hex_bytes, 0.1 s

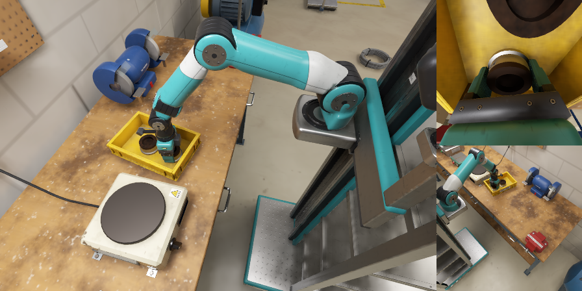R -189 733 519, 1 100 0, 4 0 100, 69. Camera 1644, -1 80 60, 100 1 0

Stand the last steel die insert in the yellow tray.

80480A821800800800268
